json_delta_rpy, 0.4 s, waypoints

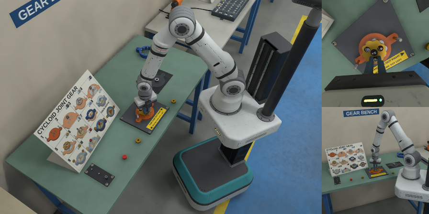R 429 -187 53, 0 0 -100, -100 -8 0, 11. Base. Camera 728 656 1199, -26 -57 -78, -91 42 0

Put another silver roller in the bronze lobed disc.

{"arm": {"position": {"x": -0.4, "y": 0.4, "z": 1.0}, "grip": 0.19}, "base": {"forward": 0.1, "left": 0.0, "turn_left": 0.0}}
